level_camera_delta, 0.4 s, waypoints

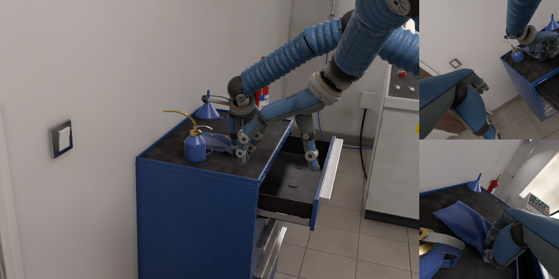R 133 670 1606, 1 100 3, 30 -3 95, 18, tips 26 53 198, 37 97 200, 7 97 200, -22 97 194. L 210 502 1137, 0 100 0, 94 0 -33, 154, tips 26 17 196, 37 -167 198, 7 -168 200, -22 -169 194. Camera 840, 1 37 93, 100 -4 0

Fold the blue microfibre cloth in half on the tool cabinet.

R500502501500500500491t500504500i500495500m500494500r500495500 L500500500500500500500
